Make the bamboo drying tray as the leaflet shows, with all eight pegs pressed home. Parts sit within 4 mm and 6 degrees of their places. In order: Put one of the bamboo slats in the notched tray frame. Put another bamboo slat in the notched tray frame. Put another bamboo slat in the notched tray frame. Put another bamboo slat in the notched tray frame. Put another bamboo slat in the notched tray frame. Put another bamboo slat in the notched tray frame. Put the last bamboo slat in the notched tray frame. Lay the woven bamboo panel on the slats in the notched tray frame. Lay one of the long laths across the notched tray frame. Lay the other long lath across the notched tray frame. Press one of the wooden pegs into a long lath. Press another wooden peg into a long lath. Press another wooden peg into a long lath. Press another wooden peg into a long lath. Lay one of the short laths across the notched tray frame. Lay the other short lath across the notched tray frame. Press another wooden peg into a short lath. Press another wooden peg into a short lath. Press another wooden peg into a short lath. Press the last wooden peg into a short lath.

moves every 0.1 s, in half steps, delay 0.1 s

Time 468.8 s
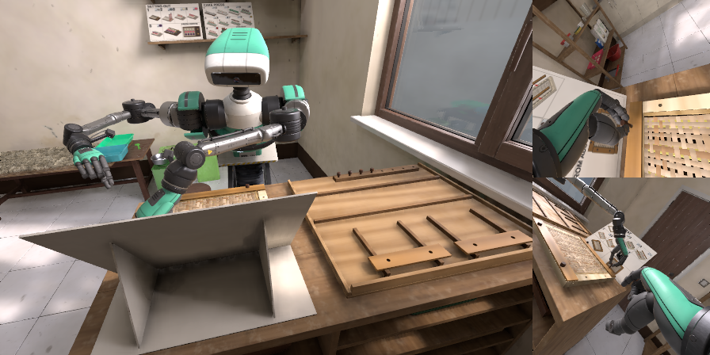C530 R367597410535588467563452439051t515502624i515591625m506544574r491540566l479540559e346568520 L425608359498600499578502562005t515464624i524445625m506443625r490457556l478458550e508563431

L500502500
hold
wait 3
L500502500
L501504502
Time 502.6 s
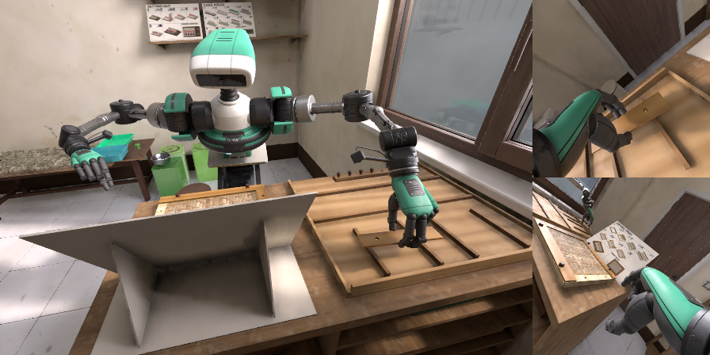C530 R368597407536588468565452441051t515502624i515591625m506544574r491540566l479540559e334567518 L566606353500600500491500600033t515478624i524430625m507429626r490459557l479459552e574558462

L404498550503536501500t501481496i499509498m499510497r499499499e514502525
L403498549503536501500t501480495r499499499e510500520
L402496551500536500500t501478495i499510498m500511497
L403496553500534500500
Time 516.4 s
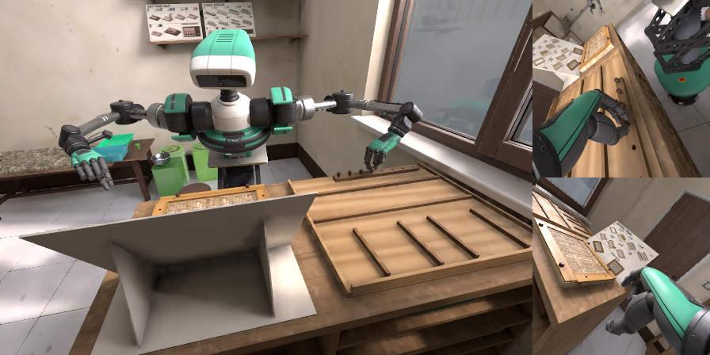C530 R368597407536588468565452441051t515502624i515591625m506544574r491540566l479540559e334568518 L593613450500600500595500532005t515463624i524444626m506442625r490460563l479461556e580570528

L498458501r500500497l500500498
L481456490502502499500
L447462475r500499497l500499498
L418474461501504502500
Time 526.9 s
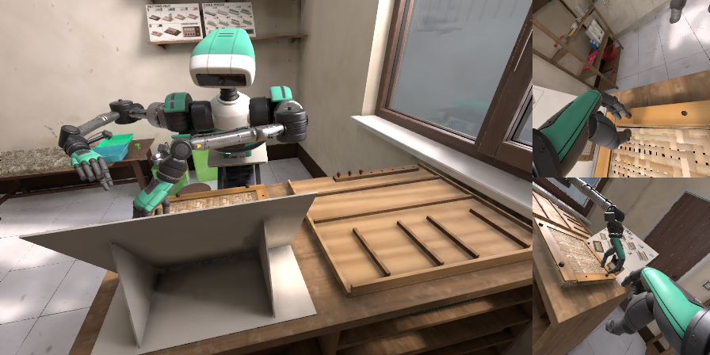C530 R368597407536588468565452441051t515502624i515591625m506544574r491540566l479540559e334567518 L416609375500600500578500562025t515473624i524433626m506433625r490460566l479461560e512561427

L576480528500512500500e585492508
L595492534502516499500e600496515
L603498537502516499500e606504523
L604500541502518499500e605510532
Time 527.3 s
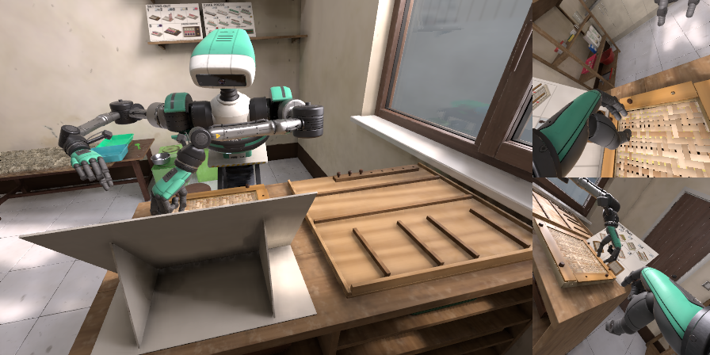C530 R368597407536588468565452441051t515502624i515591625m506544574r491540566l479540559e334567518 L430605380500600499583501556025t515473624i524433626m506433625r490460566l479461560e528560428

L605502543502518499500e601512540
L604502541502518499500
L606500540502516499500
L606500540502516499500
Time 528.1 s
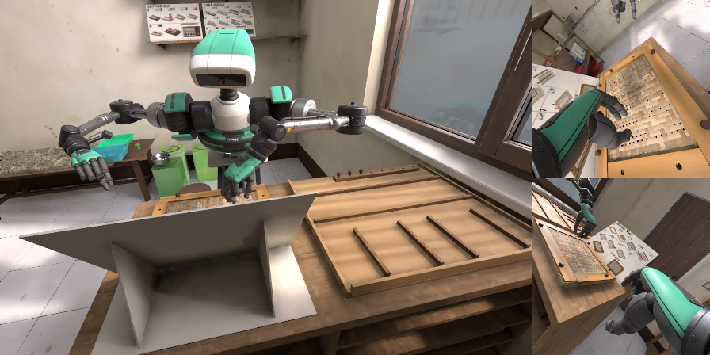C530 R368597407536588468565452441051t515502624i515591625m506544574r491540566l479540559e334567518 L474605397499600499594501534025t515473624i524433626m506433625r490460566l479461560e567566450

L605500538502516499500e549510575
L604500541502514499500e544506579
L604502541502514499500
L601502544502510499500
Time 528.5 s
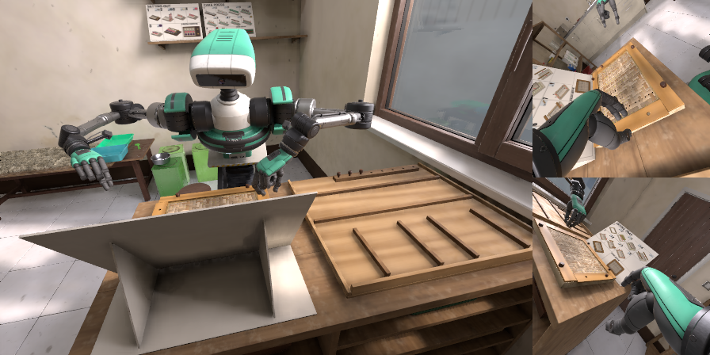C530 R368597407536588468565452441051t515502624i515591625m506544574r491540566l479540559e334567518 L496605405499600499597501524025t515473624i524433626m506433625r490460566l479461560e578568467

L600502547
L601500549
L601500549
L601500549
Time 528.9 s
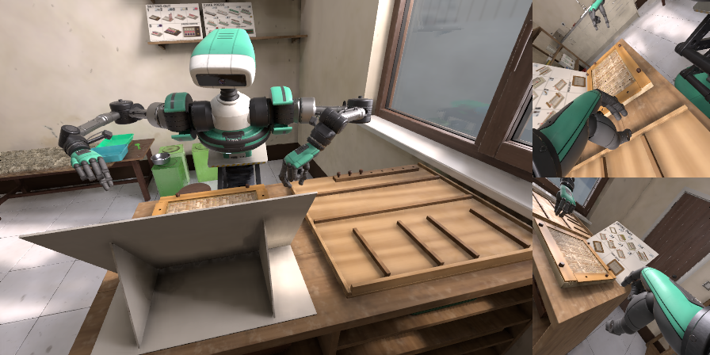C530 R368597407536588468565452441051t515502624i515591625m506544574r491540566l479540559e334567518 L517605415499600499598501520025t515473624i524433626m506433625r490460566l479461560e585568487

L601500549502498499500
L601500551
L599500551e494502573
L599498551502498499500
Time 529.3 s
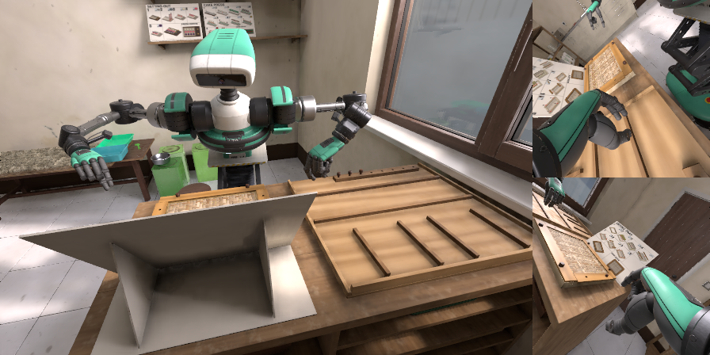C530 R368597407536588468565452441051t515502624i515591625m506544574r491540566l479540559e334567518 L537605425499600499598501521025t515473624i524433626m506433625r490460566l479461560e585567506

L601498551
L601500551
L601500549501498497500
L596500548
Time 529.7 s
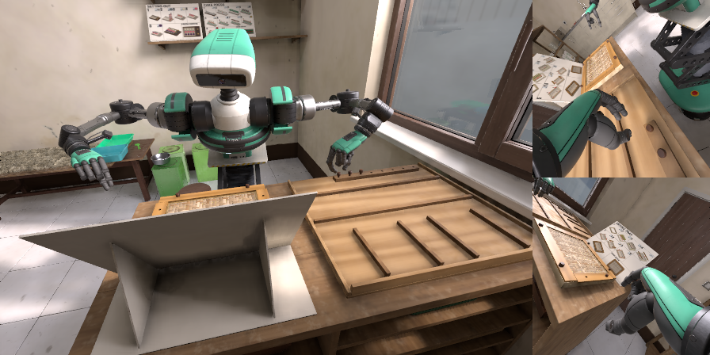C530 R368597407536588468565452441051t515502624i515591625m506544574r491540566l479540559e334567518 L558605436499600499598501522025t515473624i524433626m506433625r490460566l479461560e583568520

L590502544
L577508538
L561514530502498499500e495506510
L537520518
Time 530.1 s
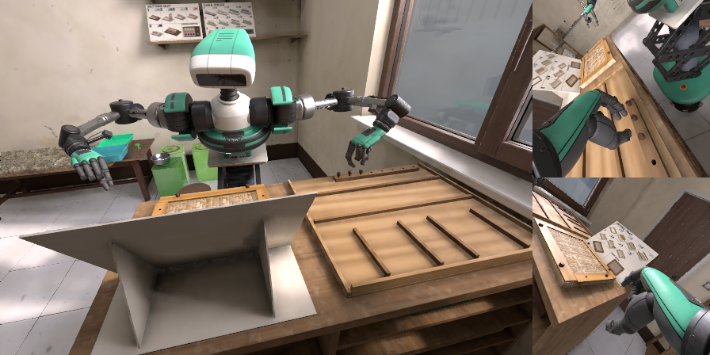C530 R368597407536588468565452441051t515502624i515591625m506544574r491540566l479540559e334567518 L577606445500600499597501522025t515473624i524433626m506433625r490460566l479461560e581567526

L514522509
L503512503
hold
L500500500
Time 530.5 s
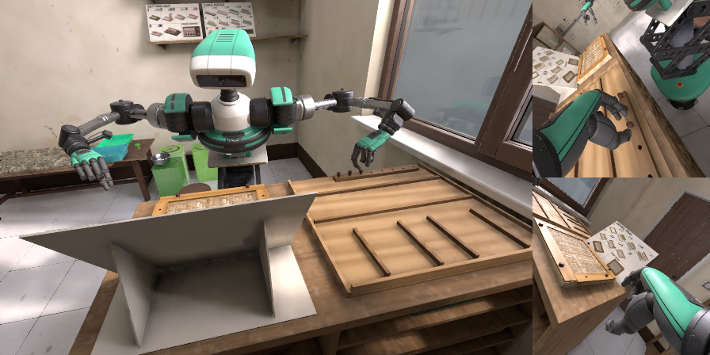C530 R368597407536588468565452441051t515502624i515591625m506544574r491540566l479540559e334567518 L581609448500600500597500523025t515473624i524433626m506433625r490460566l479461560e580568528

hold
hold
L501512502
L501524502
L501524502
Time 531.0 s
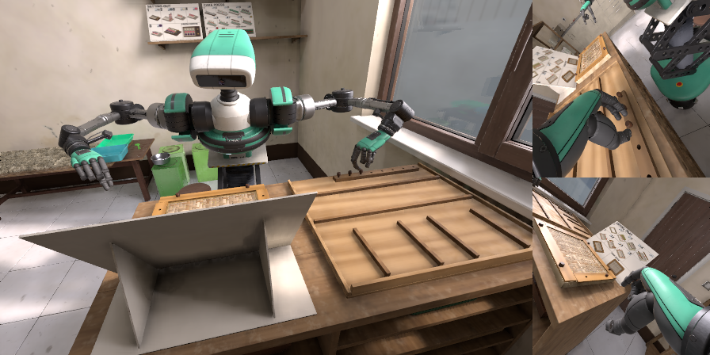C530 R368597407536588468565452441051t515502624i515591625m506544574r491540566l479540559e334567518 L581611448500600500597500523025t515473624i524433626m506433625r490460566l479461560e580568528

L500516500
L500510500
hold
hold
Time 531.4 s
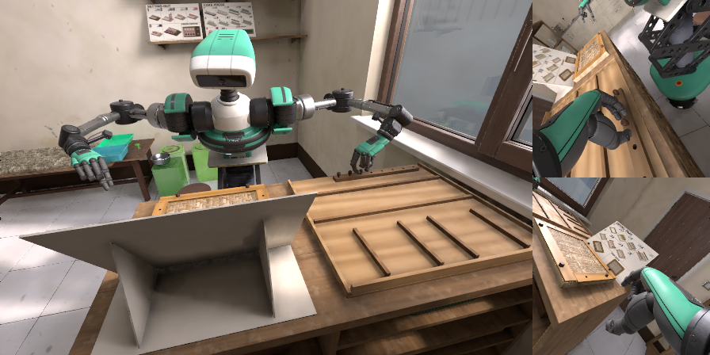C530 R368597407536588468565452441051t515502624i515591625m506544574r491540566l479540559e334567518 L581614448500600500597500523025t515473624i524433626m506433625r490460566l479461560e580568528

hold
Lt500495500i500507499m500504500
hold
Lt499495500i500506500m500504501
Lt499496500i500504500m500504500
Lt500496500i500505500m500505500
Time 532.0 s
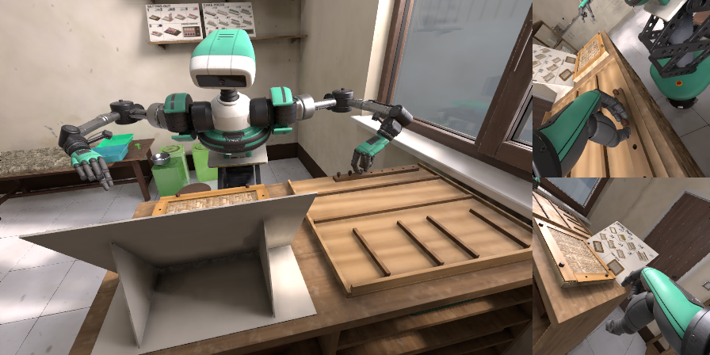C530 R368597407536588468565452441051t515502624i515591625m506544574r491540566l479540559e334567518 L581614448500600500597500523015t515468624i524440625m506437625r490460566l479461560e580568528

Lt500495500i500506500m500506500
Lt500495500i500505500m500505500
Lt500498499i500501499m500501499
Lt501493498i499502499m500502498r500500499l500500499
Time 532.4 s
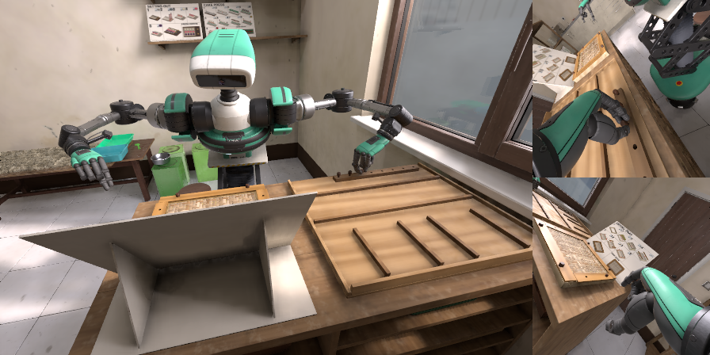C530 R368597407536588468565452441051t515502624i515591625m506544574r491540566l479540559e334567518 L581614448500600500597500523007t515465625i524445626m507442626r490460566l479461560e580568528

Lt501489496i499503498m499504497r500500497l500500497
Lt501488496i498505498m499506497
Li499506498r500500497l501500497
L500496500m500507498r500500497l501499497
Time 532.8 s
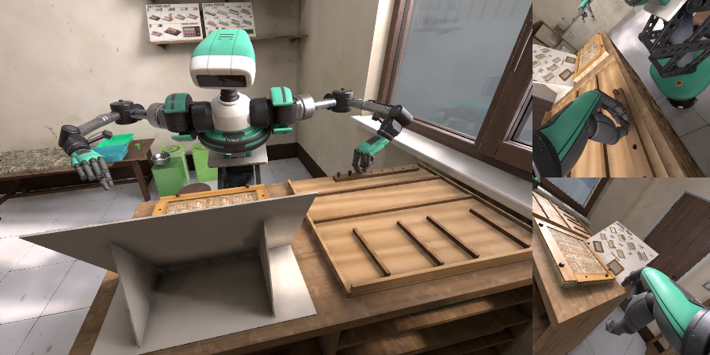C530 R368597407536588468565452441051t515502624i515591625m506544574r491540566l479540559e334567518 L581614448500600500597500523005t515463624i524444625m506441625r490460563l479461557e580568528

L500492500t500493498i499504499m500505498r500500497
L501484502r500500497l500500498
L499476503r500500497l500500498
L498466501
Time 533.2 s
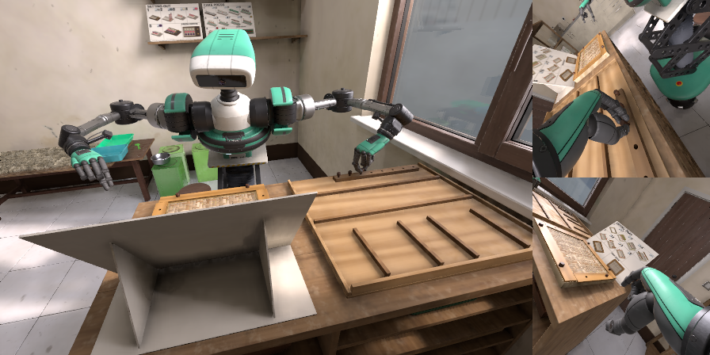C530 R368597407536588468565452441051t515502624i515591625m506544574r491540566l479540559e334567518 L581613448500600500597500523005t515464624i524445625m506442625r491460560l479460554e580568528

L497456499
L481456490r499499499l500499499
L449464475501502502500
L422476460
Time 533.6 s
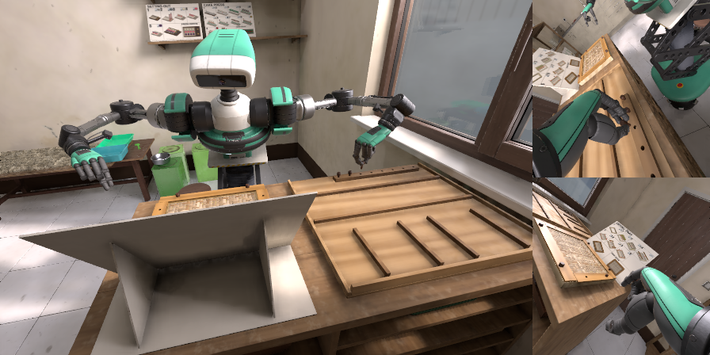C530 R368597407536588468565452441051t515502624i515591625m506544574r491540566l479540559e334567518 L580605447500600500597500523005t515464624i524445625m506442625r490460558l479460552e580567527

L406488451500502500500r500498499l500499499
L399496449500502500500t500492497i499504498m500505498
L396500448500502500500t500490497i499505498m500506498
L396500448t500489496r500499499
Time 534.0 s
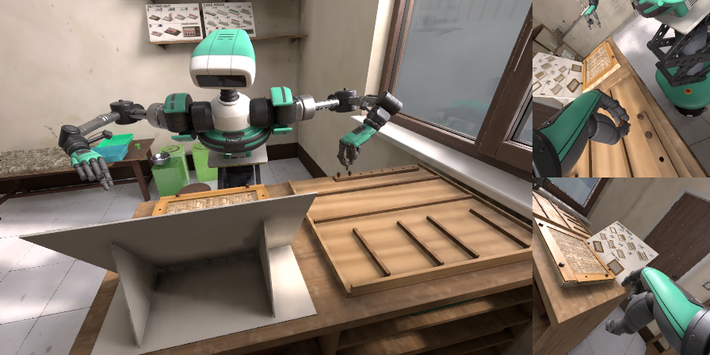C530 R368597407536588468565452441051t515502624i515591625m506544574r491540566l479540559e334567518 L561601438500600500598500522005t515464624i524445625m506442625r490458557l478459551e583567521

L396500448498502501500m500506497
L395498446
L397498446t500490497m500507497
L398500448499502503500
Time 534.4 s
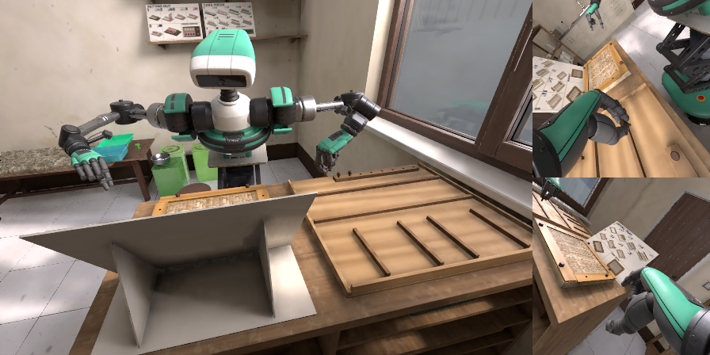C530 R368597407536588468565452441051t515502624i515591625m506544574r491540566l479540559e334567518 L540601427501600500598499520005t515463624i524445625m506442625r490457556l478458551e585567507

L396502448e498502406
L396500448498502501500e487498400
L396498448e480496400
L394502453e471498399
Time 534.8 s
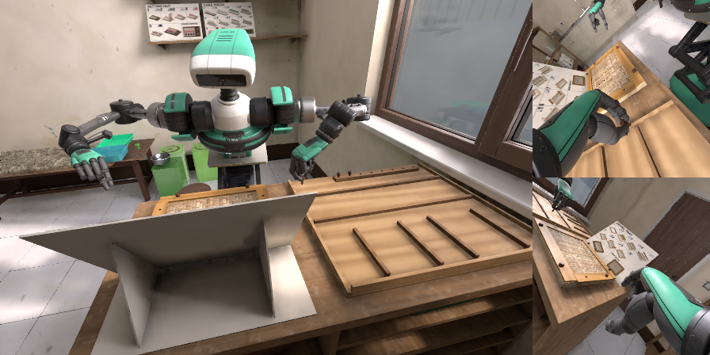C530 R368597407536588468565452441051t515502624i515591625m506544574r491540566l479540559e334567518 L518601416500600500598500519005t515464624i524446625m506442625r490457556l478458551e585568487

L391500463e468498407
L389498475499500503500e461496412
L387498486e457498418
L385498491e452492422
